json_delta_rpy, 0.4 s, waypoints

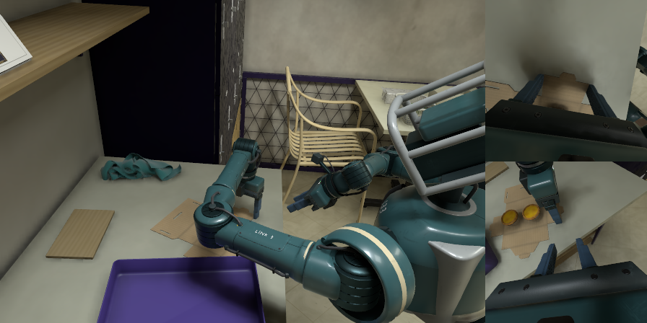R 397 33 83, 65 30 -70, 42 -91 0, 38. L 532 116 12, 0 -1 -100, -91 -42 0, 83. Base. Camera -232 721 735, 69 -53 -49, -59 -80 4

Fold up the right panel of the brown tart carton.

{"right": {"position": {"x": 0.4, "y": 0.0, "z": 0.1}}, "left": {"position": {"x": 0.7, "y": 4.2, "z": 5.4}, "rotation": {"roll": -10.4, "pitch": -5.5, "yaw": 0.6}, "grip": 0.68}, "base": {"forward": -0.1, "left": 0.0, "turn_left": 0.0}}
